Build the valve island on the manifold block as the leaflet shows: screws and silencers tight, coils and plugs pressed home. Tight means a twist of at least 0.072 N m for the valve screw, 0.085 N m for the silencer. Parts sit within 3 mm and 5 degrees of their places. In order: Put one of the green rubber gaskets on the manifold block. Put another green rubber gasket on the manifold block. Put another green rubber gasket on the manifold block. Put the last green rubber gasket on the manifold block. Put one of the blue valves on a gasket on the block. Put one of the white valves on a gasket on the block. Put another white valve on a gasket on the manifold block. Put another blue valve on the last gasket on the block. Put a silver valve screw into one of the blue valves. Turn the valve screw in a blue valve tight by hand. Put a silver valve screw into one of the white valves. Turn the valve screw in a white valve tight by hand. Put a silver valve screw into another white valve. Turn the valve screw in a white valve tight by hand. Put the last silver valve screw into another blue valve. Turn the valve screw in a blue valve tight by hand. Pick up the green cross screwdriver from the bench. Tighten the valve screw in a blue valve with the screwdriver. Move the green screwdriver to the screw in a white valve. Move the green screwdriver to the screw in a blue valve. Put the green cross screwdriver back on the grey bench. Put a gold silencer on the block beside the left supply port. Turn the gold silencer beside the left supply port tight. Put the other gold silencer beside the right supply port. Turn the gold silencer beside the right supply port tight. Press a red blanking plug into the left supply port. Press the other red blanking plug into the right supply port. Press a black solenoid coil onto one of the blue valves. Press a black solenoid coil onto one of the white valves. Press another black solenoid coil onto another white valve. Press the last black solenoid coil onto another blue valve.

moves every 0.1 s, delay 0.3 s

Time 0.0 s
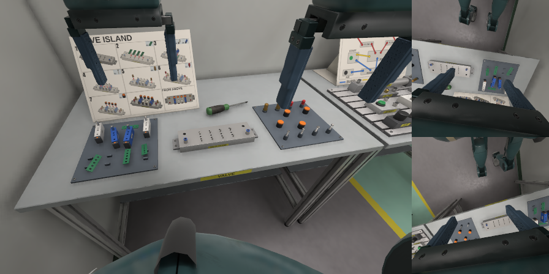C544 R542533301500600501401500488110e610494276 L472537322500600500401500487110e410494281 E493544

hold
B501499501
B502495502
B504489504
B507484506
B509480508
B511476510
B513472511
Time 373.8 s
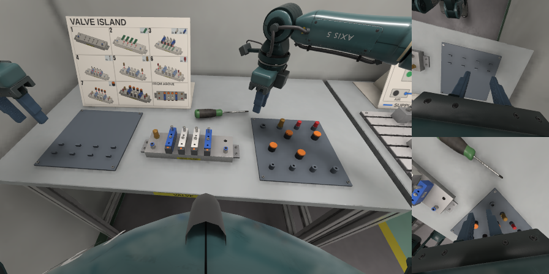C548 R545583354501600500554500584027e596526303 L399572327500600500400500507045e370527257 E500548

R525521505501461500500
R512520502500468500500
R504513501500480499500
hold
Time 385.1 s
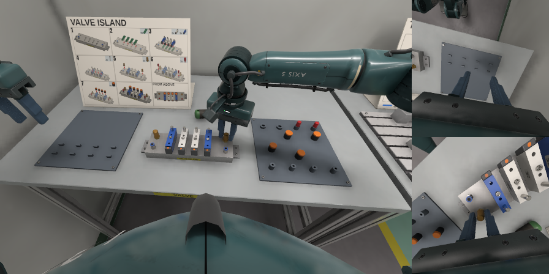C548 R518598338500600501405500533021e585534309 L399572327500600500400500507045e370527257 E500548

R500500500500445500500
R500500500500449500487e499497500
R500501500500469500500
R500501500500493500500
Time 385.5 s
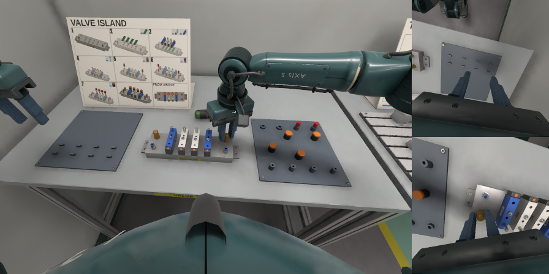C548 R518598338500600501412500453021e585535309 L399573327500600500400500507045e370527257 E500548

R500501500500521500500
R500501500500544500500
R500501500500553500500
R500501500500554500500
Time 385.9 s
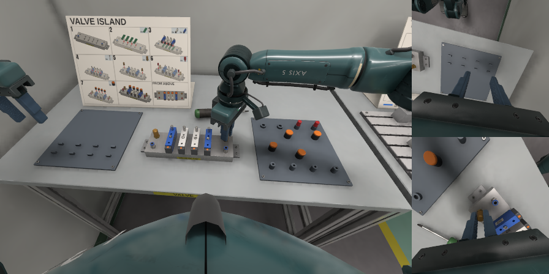C548 R518597338500600500443500418014e585533309 L399572327500600500400500507045e370527257 E500548

R500501501500554500500
R500501501500555500500
R501501501500555500500
R501501501499555500500
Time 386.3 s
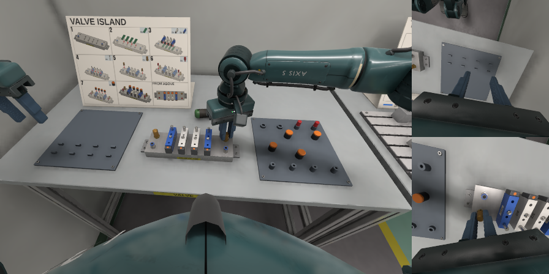C548 R517597338500600501403500476014e585533309 L399572327500600501400500507045e370527257 E500548

R501500501499554500500
R501500500500555500500e500496500
R501500500500555500500
R501500500500555500500
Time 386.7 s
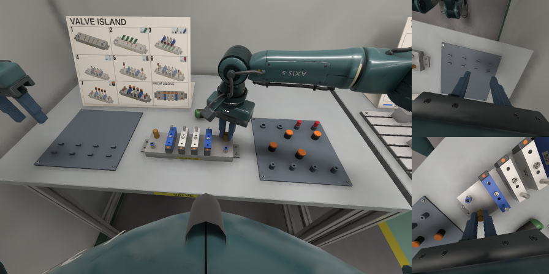C548 R517597338500600501417500556014e585533309 L399572327500600501400500507045e371527257 E500548

R501500500500555500500
R501500500500554500500
R501500500500554500500e499496500
R501500500499555500500
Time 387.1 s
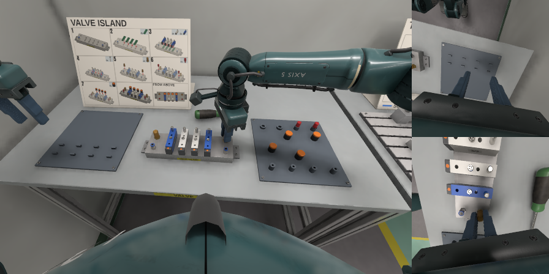C548 R517598338500600501485499599014e585533309 L399573327500600500400500507045e370527257 E500548

R501500500499555500500
R501500500500554500500
R501500500500555500500
R501500499499555500500e499495500
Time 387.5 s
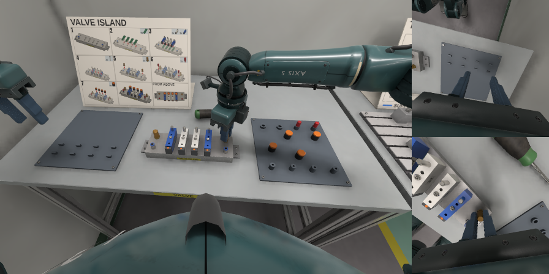C548 R517598338500600501563499578014e585532309 L399572327500600500400500507045e370527257 E500548

R501500499499554500500
R501500499499554500500
R501500499499555500500
R500500499499555500500
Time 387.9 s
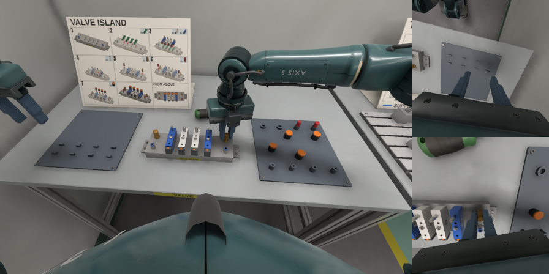C548 R517598338500600501600500506014e584531309 L399572327500600501400500507045e370527257 E500548

R500500499499555500500
R500500500499554500500
R500500500499554500500
R500500500500551500500
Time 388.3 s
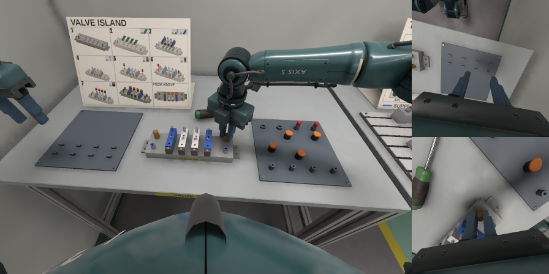C548 R517598338500600501572500431014e584530309 L399573327500600500400500507045e370527257 E500548

R500500500500532500500e498495500
hold
hold
hold
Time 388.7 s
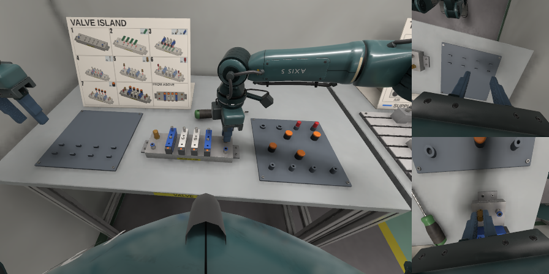C548 R517598338501600501501501400014e584529309 L399573327500600500400500507045e370527257 E500548

R500500500500477500510
R500500500500454500507
R500500500500446500500
R500500500500445500500
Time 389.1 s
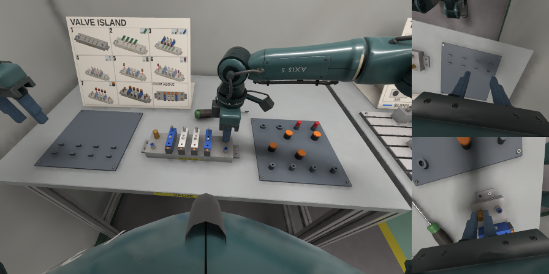C548 R517598338500600501491501400014e584528309 L399572327500600500400500507045e370527257 E500548

R500500500500446500500
R500500500500446500500
R500500500500445500500e500500500
R500500500500445500500
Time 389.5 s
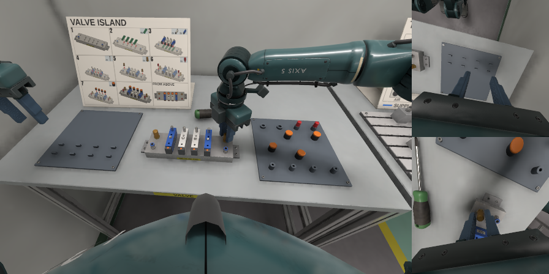C548 R517598338501600501561500421021e584530309 L399572327500600500400500507045e370527257 E500548

R500500500500446500500
R500500500500445500500
R500500500500445500500
R500500500500446500500
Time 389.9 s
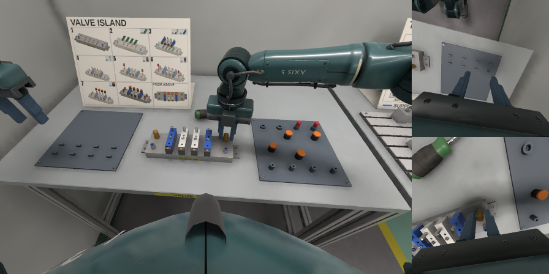C548 R517598338501600501600499491021e584531309 L399572327500600501400500507045e370527257 E500548

R500500500500446500500
R500500500500445500500e500500500
R500500500500445500500
R500500500500446500500
